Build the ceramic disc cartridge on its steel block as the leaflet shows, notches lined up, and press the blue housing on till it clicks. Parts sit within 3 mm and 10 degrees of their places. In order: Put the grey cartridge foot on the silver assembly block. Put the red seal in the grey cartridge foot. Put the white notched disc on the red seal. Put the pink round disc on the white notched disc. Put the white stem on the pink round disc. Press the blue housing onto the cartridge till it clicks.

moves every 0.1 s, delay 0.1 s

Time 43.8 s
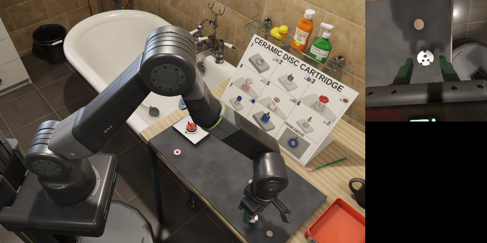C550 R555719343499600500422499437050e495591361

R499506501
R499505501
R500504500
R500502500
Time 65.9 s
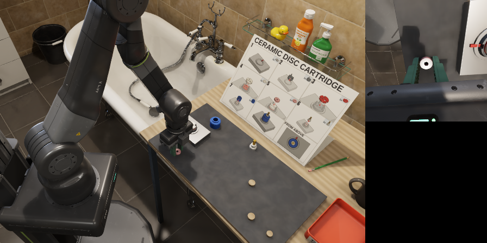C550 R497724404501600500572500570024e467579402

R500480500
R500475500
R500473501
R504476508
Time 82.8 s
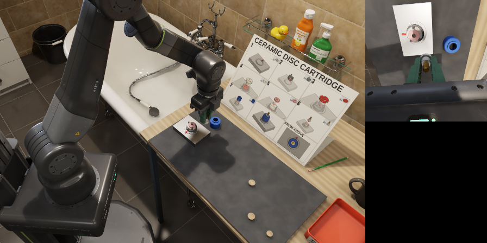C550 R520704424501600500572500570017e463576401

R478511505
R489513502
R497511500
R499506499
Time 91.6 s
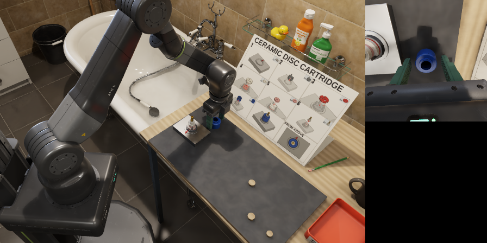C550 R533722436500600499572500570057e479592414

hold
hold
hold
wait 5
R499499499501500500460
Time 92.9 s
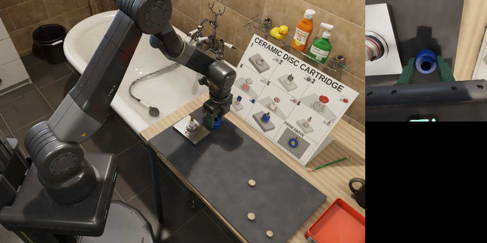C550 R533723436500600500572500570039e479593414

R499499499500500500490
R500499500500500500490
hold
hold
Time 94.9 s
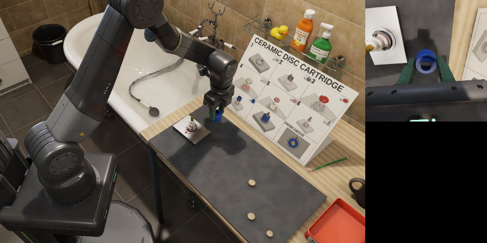C550 R533710436501600500572499570040e474586409

R495469497
R491471496
R482480493
R474489490
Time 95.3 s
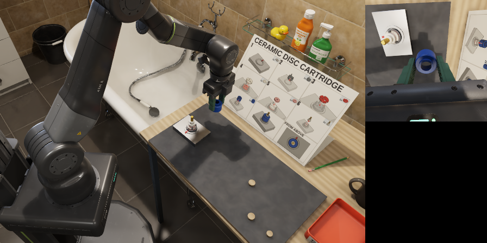C550 R531697435501600500572499570040e467579404

R470495490
R469499490
R469500488
R471501488
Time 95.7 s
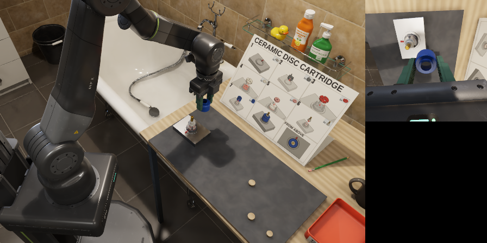C550 R519694431501600500572499570040e458573400

R480511491
R489522495
R496524498
R498520499
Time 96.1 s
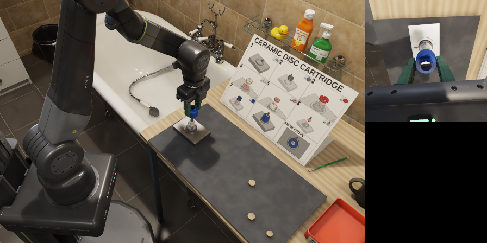C550 R510699428501600500572499570040e456572400

R499515499
R500510499
R500505499
hold
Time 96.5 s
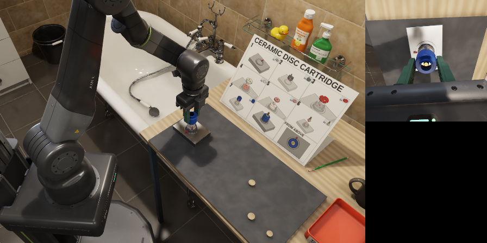C550 R510707428501600500572500570040e459575403

hold
hold
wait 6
R500501499
R500503499
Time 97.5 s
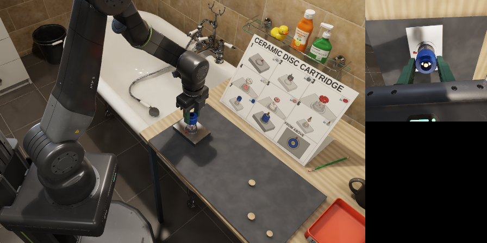C550 R510707428501600500572500570040e460575404

R500504499
R500504498
R499504498
R499503498
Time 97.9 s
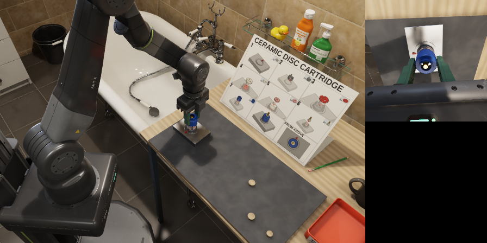C550 R510709428501600500572499570040e461576404

R500502498
hold
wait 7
R499500500
hold
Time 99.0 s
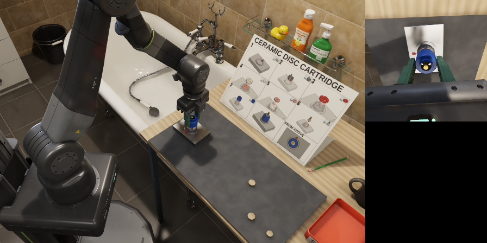C550 R510710427501600500572500570040e462577405

R499501499
R499502499
R499503499
R499502500
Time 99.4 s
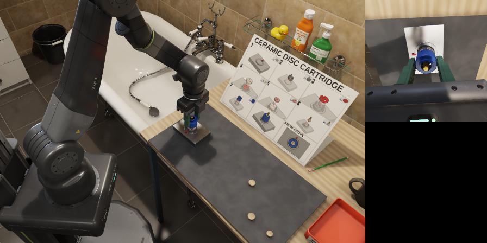C550 R510711428501600500572500570040e462577405

R499501500
R499501499
R499501499
R499501499
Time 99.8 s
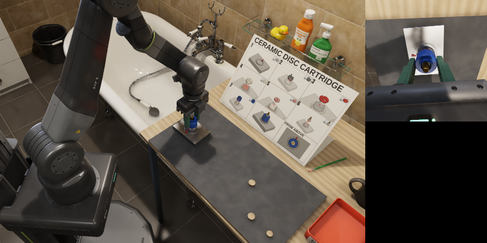C550 R510712428501600500572500570040e463578406

hold
hold
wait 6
R499500499
R499501499
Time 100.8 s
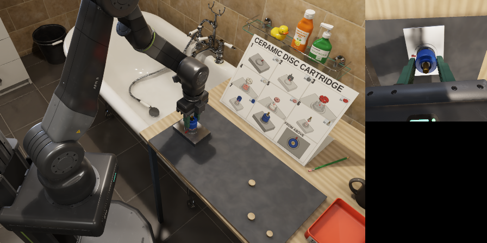C550 R510713428501600500572500570040e463578406

R499501499
R499501499
R499502499
R499503498
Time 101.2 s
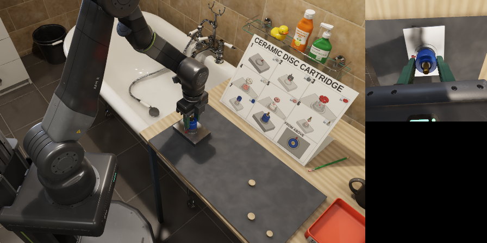C550 R510714428501600500572500570040e463578407

R499503498
R499503499
hold
R499501499
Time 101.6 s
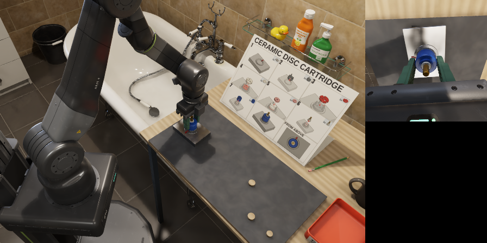C550 R510715427501600500572500570040e464579407

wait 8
R499501500
R499502499
R499503499
R499504499
R499505499
R499507499
R499508499
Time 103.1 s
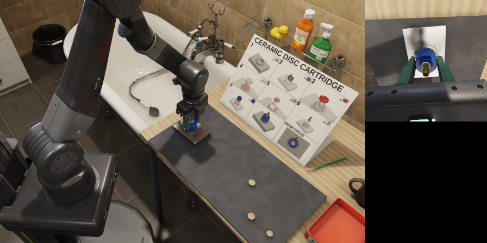C550 R510715427501600500572499570040e464579407

hold
R499509500
R500509500
hold
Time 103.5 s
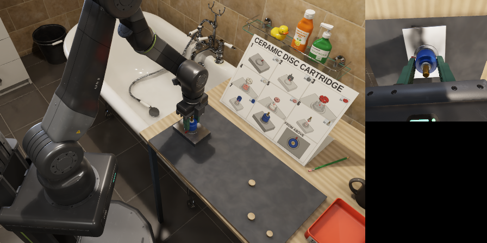C550 R510715427501600500572499570040e464579408

R500508500
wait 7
R500507500
R500506500
R500505500
R500504500
R500502500
R500501500
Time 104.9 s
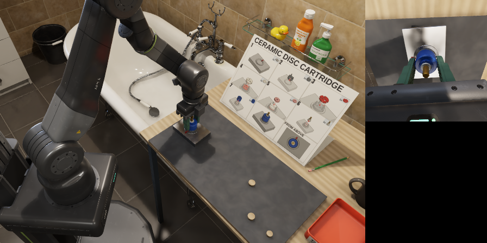C550 R510716427501600500572500570040e464579408

R500499500
R500498500
R500497500
R500497499
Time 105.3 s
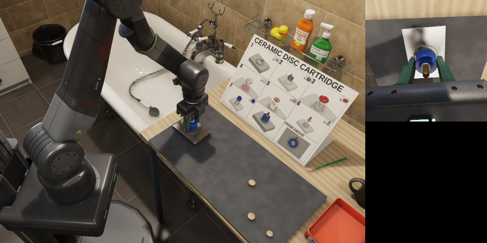C550 R510715428501600500572500570040e464579408

hold
hold
R499499499
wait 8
R499500499
R498501499
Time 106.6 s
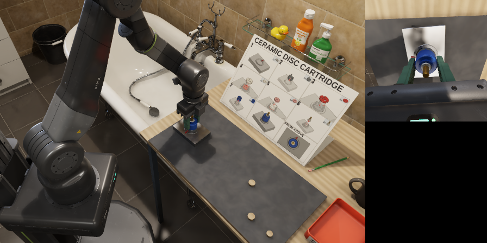C550 R510715428501600500572500570040e464579407

R499501499
R499501499
hold
R499500499
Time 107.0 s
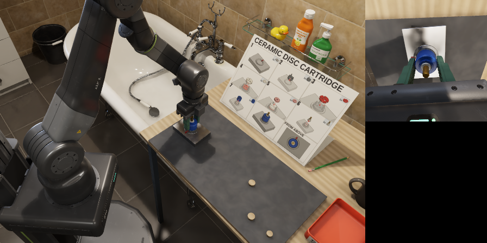C550 R510716428501600500572499570040e464579408

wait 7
R500500500500500500530
hold
hold
hold
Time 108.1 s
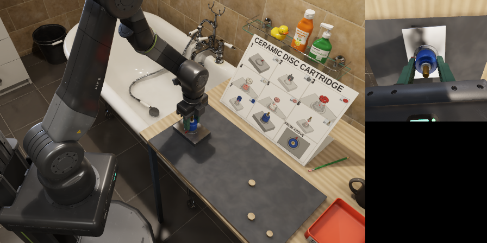C550 R510716428501600500572500570045e464579408

hold
hold
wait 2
R499494499
R499488499
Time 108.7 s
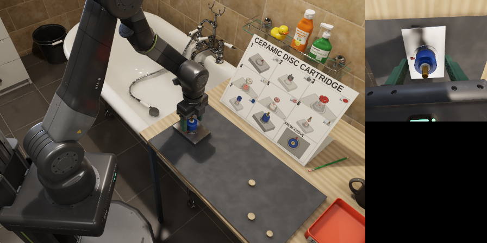C550 R510716428501600500572500570070e464579408

R499482500
R499477501
R499471499
R499466497
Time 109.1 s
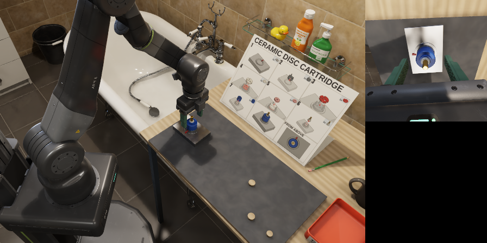C550 R510708428501600500572499570070e460576404

R497465496
R493466496
R486468496
R480471495
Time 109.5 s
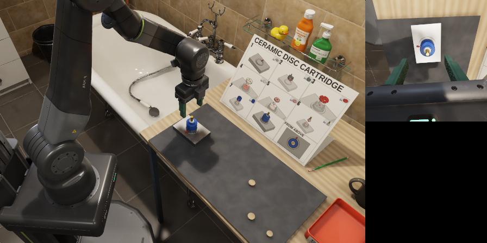C550 R509694427501600500572499570070e452569396

R479477495
R481483496
R484489496
R488493496
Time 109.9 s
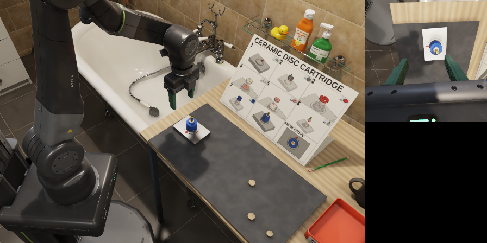C550 R500683425501600500572499570070e441564389

R494496498
hold
hold
R500500499
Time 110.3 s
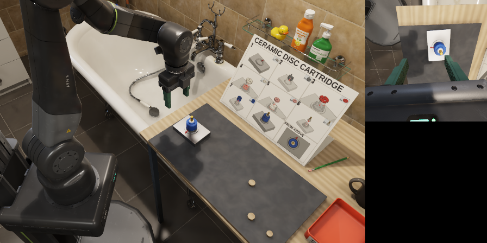C550 R497681425501600500572499570070e438563387

hold
hold
hold
hold
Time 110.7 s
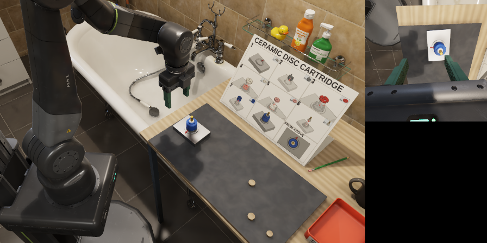C550 R497681425501600500572500570070e439563387

hold
hold
hold
hold
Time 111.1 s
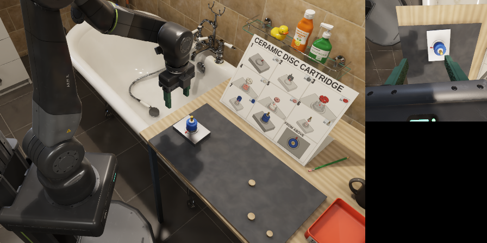C550 R497681425501600500572500570070e439563387

done
